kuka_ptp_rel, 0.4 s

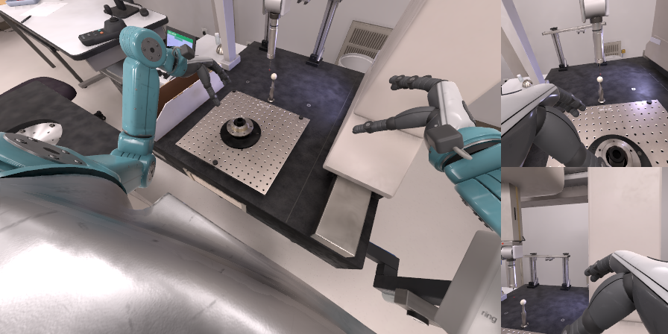R joints 66 41 -56 137 14 -68 103, 515 -37 327, 40 70 -58, 90 -18 40, 96, tips 15 -12 123, 21 106 124, 4 106 125. L joints 26 32 22 118 49 -94 34, 514 360 214, 18 -49 -85, -94 -34 -1, 92, tips 15 7 124, 21 -100 125, 3 -101 125. Torso joints 231. Camera 157 35 548, 43 26 -86, 52 -85 0

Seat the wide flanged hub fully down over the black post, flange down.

L: PTP_REL {A1 0.27, A2 0.13, A3 -0.08, A4 -0.03, A5 0.08, A6 -0.18, A7 0.15}
L: GRIP(91.7)
L: SET_middle({middle_x 0.9, middle_y 0.2, middle_z 0.0})
